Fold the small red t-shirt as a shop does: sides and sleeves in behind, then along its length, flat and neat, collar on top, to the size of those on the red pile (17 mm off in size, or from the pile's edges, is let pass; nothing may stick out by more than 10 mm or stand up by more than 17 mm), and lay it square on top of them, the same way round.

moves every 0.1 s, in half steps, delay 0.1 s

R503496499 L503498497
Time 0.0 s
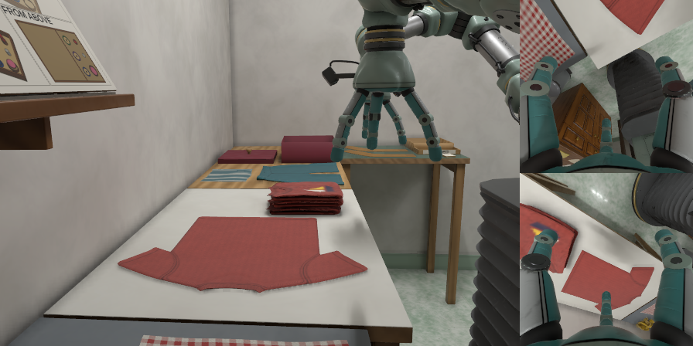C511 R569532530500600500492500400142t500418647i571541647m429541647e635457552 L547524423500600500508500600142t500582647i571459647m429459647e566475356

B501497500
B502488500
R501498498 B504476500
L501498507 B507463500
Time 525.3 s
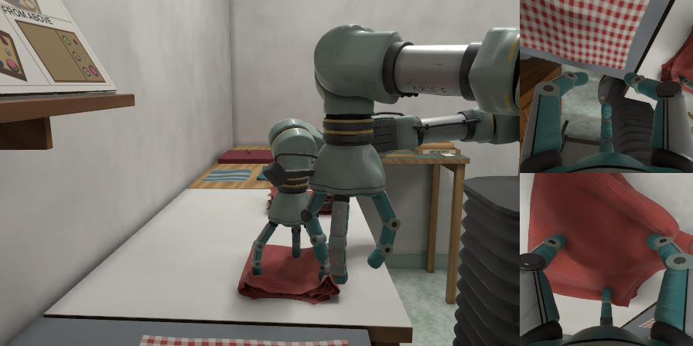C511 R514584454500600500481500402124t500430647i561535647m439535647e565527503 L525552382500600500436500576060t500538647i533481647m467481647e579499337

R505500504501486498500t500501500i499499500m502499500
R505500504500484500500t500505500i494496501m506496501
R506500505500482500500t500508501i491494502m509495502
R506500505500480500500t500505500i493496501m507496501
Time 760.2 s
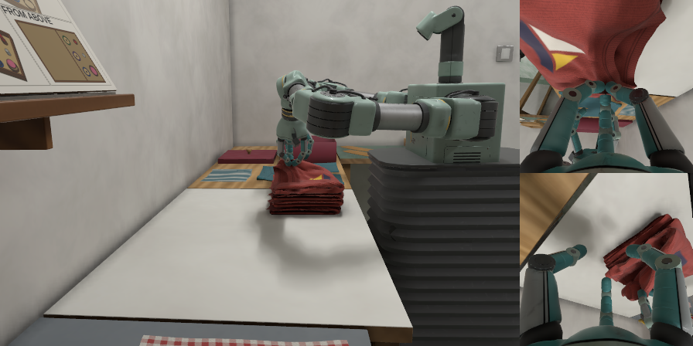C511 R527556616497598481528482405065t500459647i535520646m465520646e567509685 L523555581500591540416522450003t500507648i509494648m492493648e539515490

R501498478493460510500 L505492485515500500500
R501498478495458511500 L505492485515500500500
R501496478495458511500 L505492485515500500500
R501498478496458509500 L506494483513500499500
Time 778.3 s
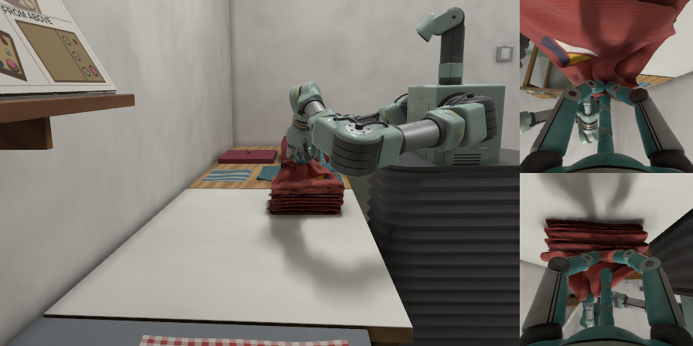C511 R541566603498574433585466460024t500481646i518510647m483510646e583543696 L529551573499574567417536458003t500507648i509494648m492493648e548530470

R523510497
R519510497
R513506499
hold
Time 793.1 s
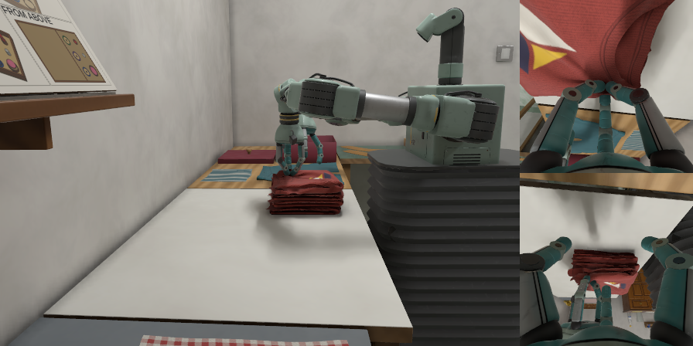C511 R537560623499593463585481451110t500437647i555532647m446531646e580527696 L522564593500600507417504445004t500508647i509495647m492493648e537506519

Lt500516500i512492500m487494500
L502492496t500508500i508495501m492496501
Lt500502500i503498500m497498500
L502492496t500499500
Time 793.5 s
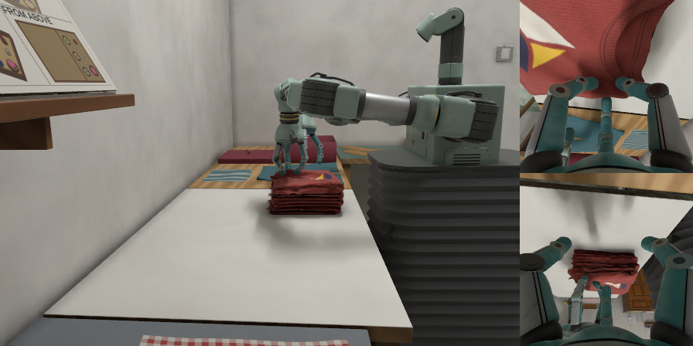C511 R537560623499593463585481451110t500437647i555532647m446531646e580527696 L522564592500600507417504445032t500525646i520488646m479488646e537506519

L502492496
hold
L502494496
L502494496
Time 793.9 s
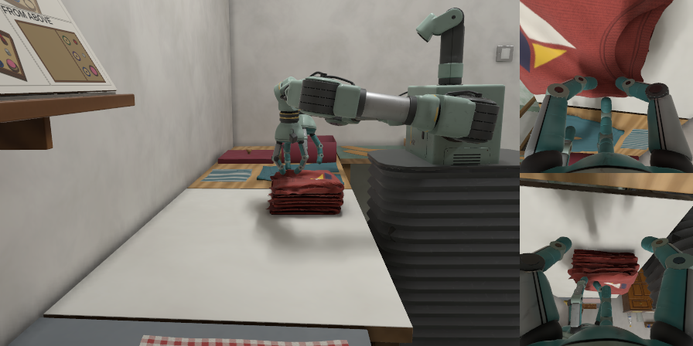C511 R537560623499593463585481451110t500437647i555532647m446531646e580527696 L522563592500600507417504445032t500524646i521488646m479488646e537505519

hold
hold
hold
R503498497t500497500i502501500m497502500 L503490499t500505500i504498500m496498500
R503498497498500499500t500492500i506504500m493504500 L504482500500502500500t500513500i512494500m489494500
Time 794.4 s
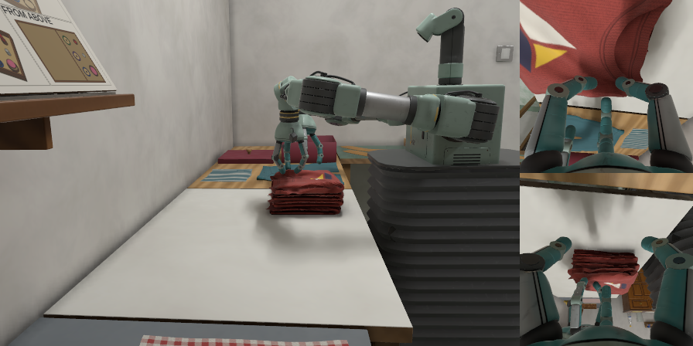C511 R537560623499593463585481451110t500437647i555532647m446531646e580527696 L522563592500600507417504445032t500524646i521488646m479488646e537505519

Rt500493500 L505474498t500521500i518490500m482490500
L503472497t500525500i523487500m477487500
L502472495t500526500i524486500m476486500
L501474494t500526500i524486500m476486500
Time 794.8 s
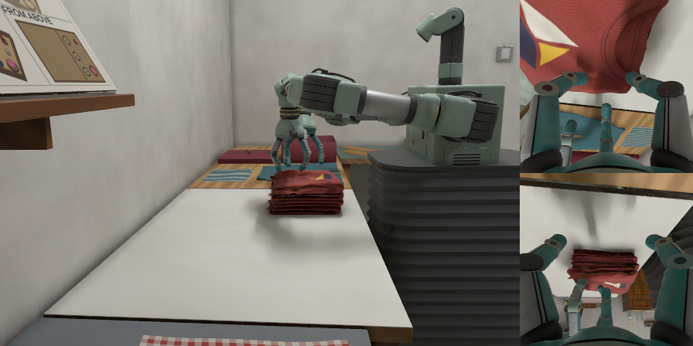C511 R537560623499593462585481451124t500430647i560535647m440535647e580527697 L522560592500600507416504446070t500544647i537479647m463479647e537503519

L503476488498502499500t500518500
L505478485497502501500t500511500
L507480475496502500500
R502496496 L510482467496504500500t500501500
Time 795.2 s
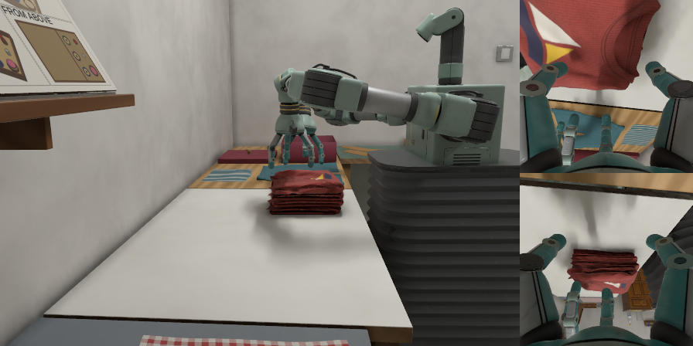C511 R537560623499593462585481451124t500430647i560535647m439535646e580527697 L522556591500600506416503446124t500571647i560465647m440465647e538500518

R501496492502500501500 L514484458494504499500t500499500
R501494487506500501500 L515484452494504499500
R502492481508500501500 L517486446493504501500
R502488477511500500500 L518488445
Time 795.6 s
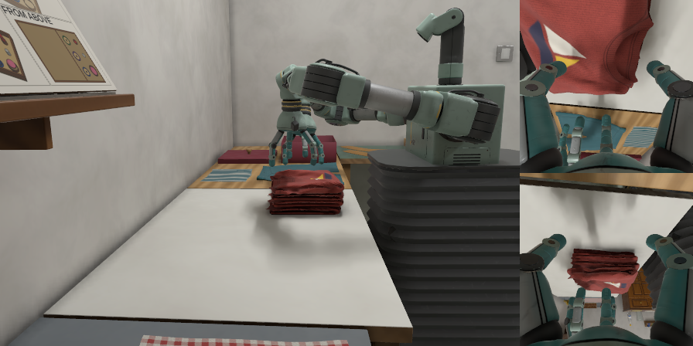C511 R537560622499593463585481451124t500430647i560535647m439535646e579527696 L524554586500600504415502448124t500571647i561465647m440465647e539498514

R501488472511502500500 L518490445496504500500
R500486470513500501500 L517490446496504500500
R499486467513500499500 L517492448
R499484467515500500500 L516492450498504499500
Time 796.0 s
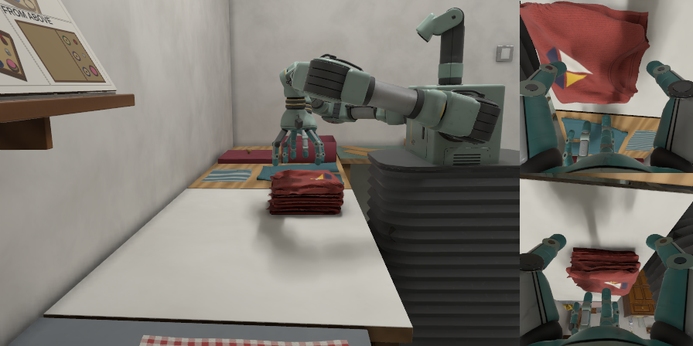C511 R537559619499595468585484450124t500430647i560535647m439535646e575524693 L526553577500600501414500449124t500571647i561465647m440465647e539495508

R498484464516500498500 L516494450
R499484462516500498500 L516494450500504500500
R501484459516500498500 L515494452
R501484459517500501500 L514494454
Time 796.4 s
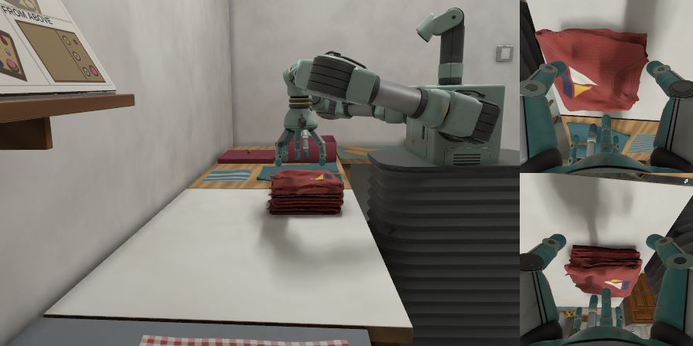C511 R536557614500597476585487449124t500430647i560535647m439535646e569519688 L528552570500600500413500451124t500571647i561465647m440465647e541495500

R501484459517502501500 L513494456500502500500
R500484461517502501500 L513496456
R499482462518502499500 L512496457
R499484462516500498500 L513496460500502500500
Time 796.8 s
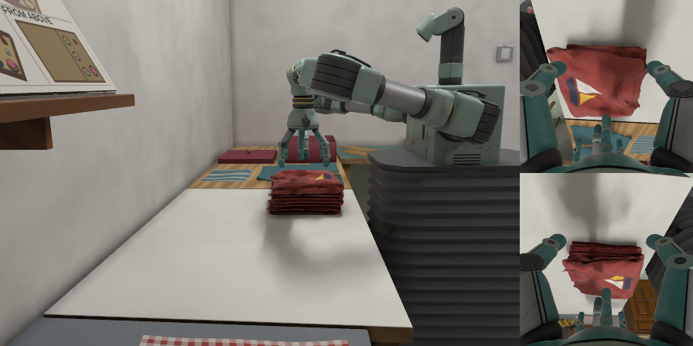C511 R536555609499599484585492447124t500430647i560535647m439535646e563513680 L530552563500600500412500452124t500571647i561465647m440465647e542494494

R500484465515500500500 L513496462
R499486467513500499500 L512496464
R500486470513500499500 L512498468500502500500
R501488472511500500500 L510498472
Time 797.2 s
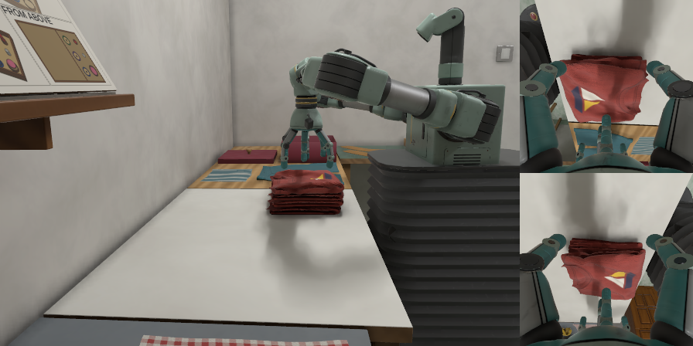C511 R536553603500600493584496447124t500430647i560535647m439535646e558507673 L532551557500600501412500452124t500571647i561465647m440465647e544494488

R502490477511500500500 L510498474
R503490479 L508498477
hold
R501494492503500499500 L504498491
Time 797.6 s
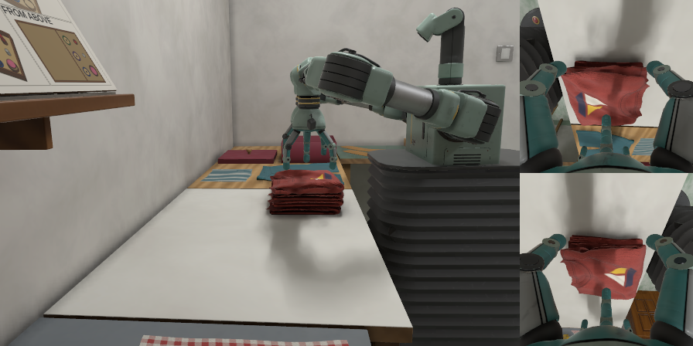C511 R535552599500600499584499446124t500430647i560535647m439535646e555502666 L533551553500600501412500453124t500571647i561465647m440465647e545494483

hold
hold
hold
hold
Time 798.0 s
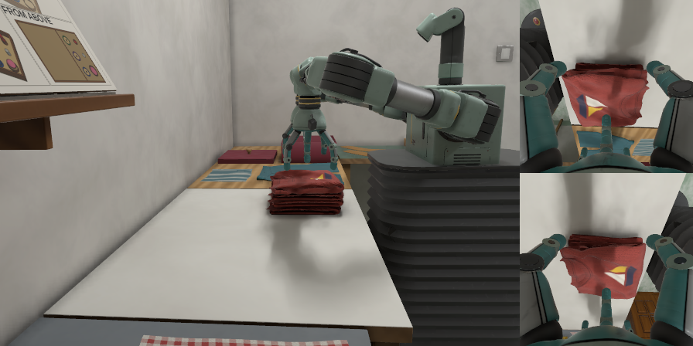C511 R535551599500600500584499446124t500430647i560535647m439535646e555501666 L533551552500600501412500453124t500571647i561465647m440465647e545494483

hold
hold
R502498501
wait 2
R500498496t500510500i494496500m508496500 L502498496t500492500i493504500m507504500
R499498488t500513500i490494500m511494500 L500500489504500500500t500488500i490506500m510506500
R495498482m511494500 L499504482507500499500i490506500m510506500
R495498478t500506500i490494500m510494500 L499506478509500500500t500493500i491505500m509505500
R492498474499502502500t500503500i490494500m511494500 L496506474511500500500t500496500i496502500m504502500
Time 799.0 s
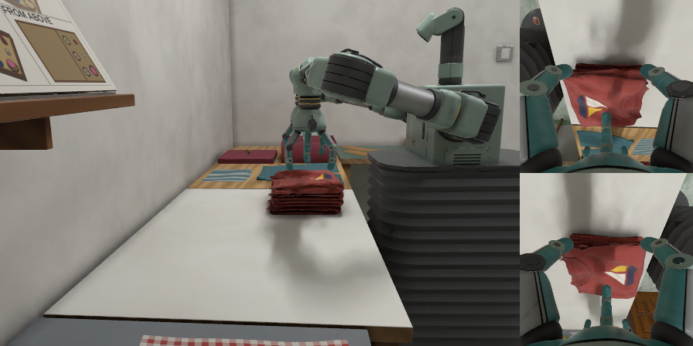C511 R535551598501600500584499446103t500441647i552530647m449530646e554501665 L533552551500600502412501453104t500560647i552470647m448470647e546495481

R493498473t500504500i490494500m511494500 L495506472511500500500t500496500i496502500m504502500
R491498472t500506500i490494500m510494500 L497508468513500499500t500504500i497502500m503502500
R490498469502502501500t500508500i490494500m510494500 L498510466513500499500t500495500i486508499m514508499
R489500466t500508500i490494500m510494500 L497510463515500500500t500497500i499500500m501500500
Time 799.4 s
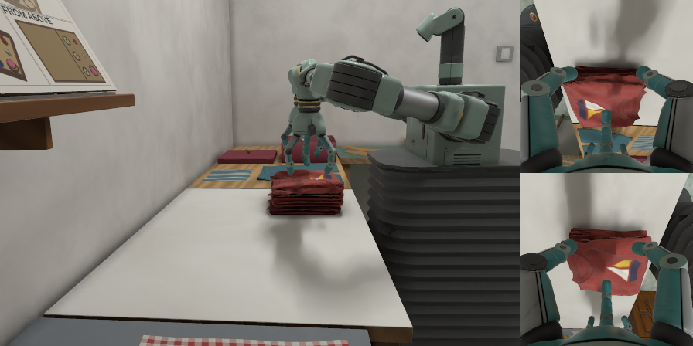C511 R533551594500600499584500446082t500446647i541524647m461523646e552501661 L532553547500600508412504453094t500557647i547473647m453473647e548499474

R488500464502504501500t500511500i489494500m510494500e482506461 L495510463515500500500i498501500m502501500
R486500463t500512500i489494500m510494500e482510461 L495510463518500499500t500499499i506497500m494497500
R484500462t500512500i489494500m509494500 L495510463518500499500
R485500460500502500500t500512500i495497500m504497500 L495512463518500499500
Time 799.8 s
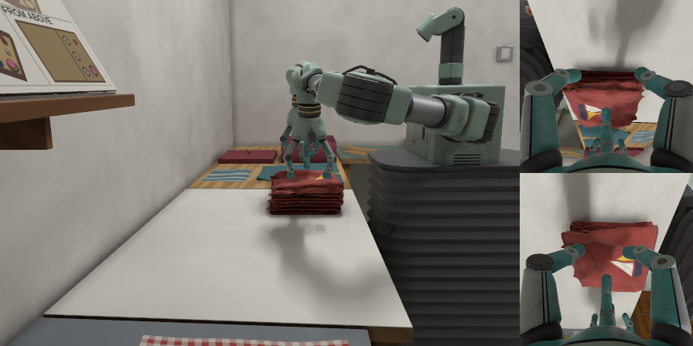C511 R531552588500600500583500444056t500459647i529517647m472516647e550501655 L531555542500599516412508454086t500554647i543475646m457475647e551505466

R483500460500504500500t500512500i496497500m504498500 L494510460516500498500
R484500458t500503499i494497498m505497498 L495510463516500498500
R484500458499504502500t500509496i485491493m515492494 L495510463515500500500
R484500458499504502500t500503499i497498499m502499499 L496510465515500500500
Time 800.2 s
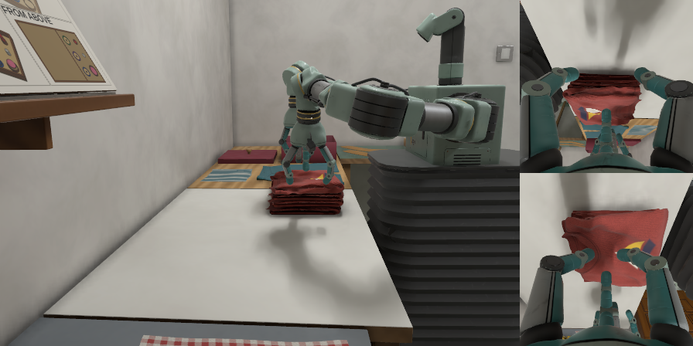C511 R528552582500600501582500443037t500472647i522513647m478513646e548501649 L530557536501597525412513455089t500553646i546474646m454474646e556511457

R484500458499504502500t500510498i492495497m507496497 L497510468513500501500
R484500458500504500500t500498502i508505503m493504503 L497508472511500500500
R481500459500504500500t500498502 L498506475511500500500
R483502460500504500500 L498504479509500500500
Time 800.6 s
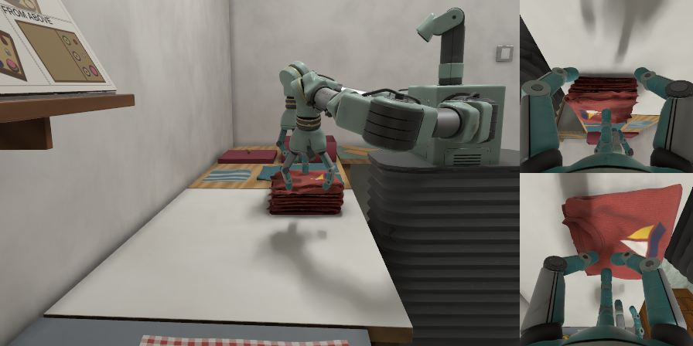C511 R525553575500600500581500442021t500478645i514508644m485509644e546501642 L529559531501595532412516456089t500553646i546474646m454474646e561516451

R484502462499504502500 L497504481509500500500
R486504463499504502500
R487504466
R488506468i500500501
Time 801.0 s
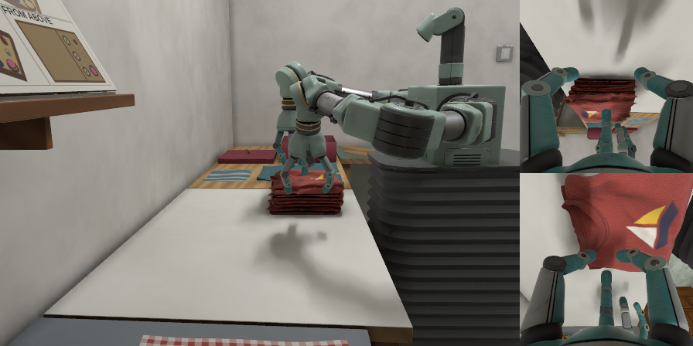C511 R523553569500600501580501440034t500475647i522513646m479512646e545502635 L529560528501593537412518457089t500553646i546474646m454474646e564519448

R489508471498502499500
R491510476
R491514476
R494516480
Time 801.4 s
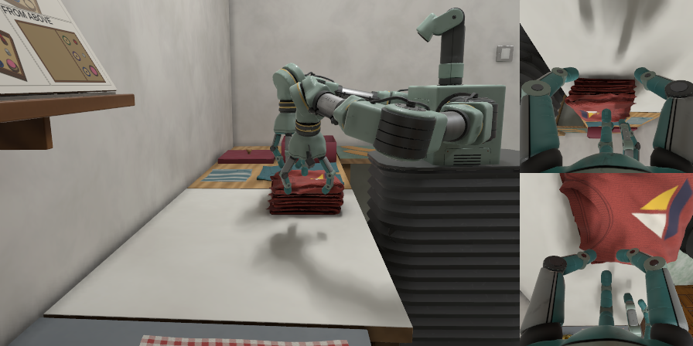C511 R520555564500600500579500439034t500475647i522513647m479512646e544503630 L528560527501593537412519457089t500553646i546474646m454474646e565519448

R493516482
R496514485
R497512488
R499508493
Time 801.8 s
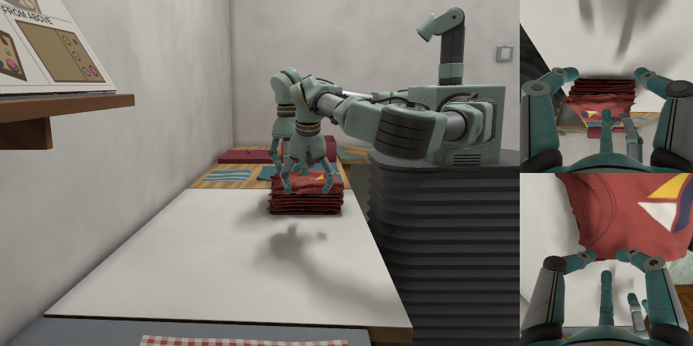C511 R519558561500600500579500439034t500475647i522513647m479512646e543506626 L528560527501593537412519457089t500553646i546474646m454474646e565519448

R500504496
hold
hold
hold
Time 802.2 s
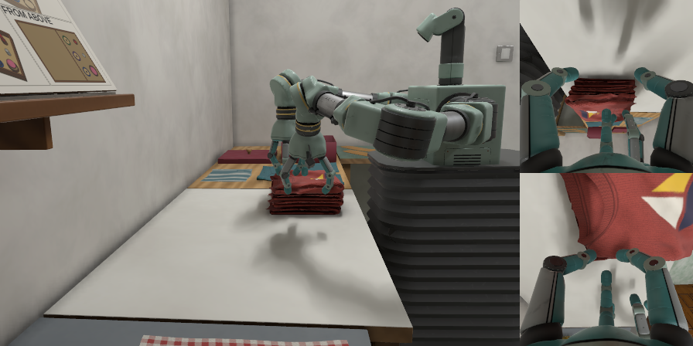C511 R518559560500600500579500439034t500475647i522513647m479512646e543506626 L528560527501593537412519457089t500553646i546474646m454474646e565519448

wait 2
R503498503 L503498503
hold
R502496505
L503496503
R503496503
hold
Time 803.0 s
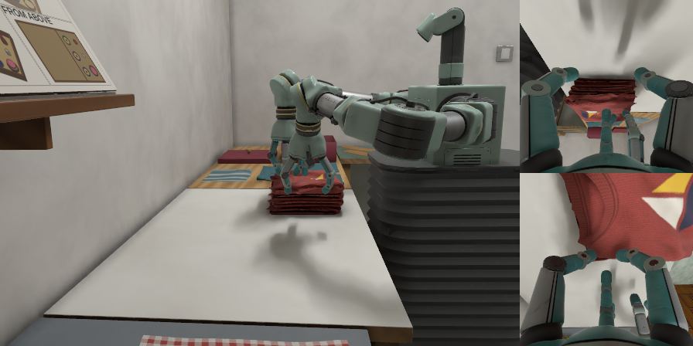C511 R518559560500600500579500439034t500475647i522513647m479512646e543506626 L529560528501593537412519457089t500553646i546474646m454474646e564519448

hold
R504502500
R506506501
R509512500
R511516500
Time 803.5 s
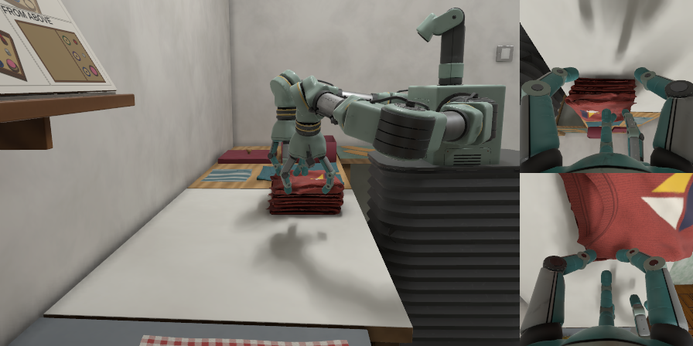C511 R519559560500600500579500439034t500475647i522513647m479512646e543507626 L529560528501593537412519457089t500553646i546474646m454474646e564519448

R511518500
R510520502
R509522504e497528503
R507524503
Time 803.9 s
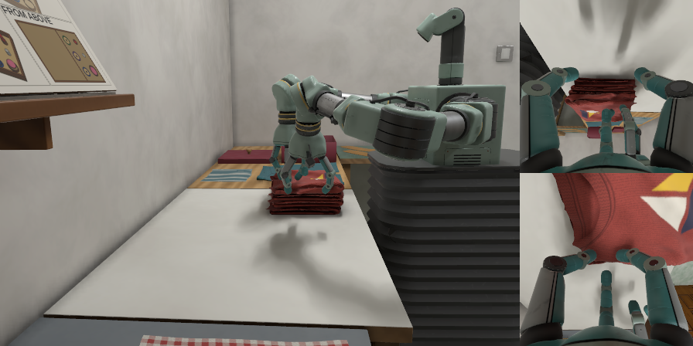C511 R520562560500600500579500439034t500475647i522513647m479512646e543508626 L529560528501593537412519457089t500553646i546474646m454474646e564519448

R505522504
R503520503
R502516505
R503514503
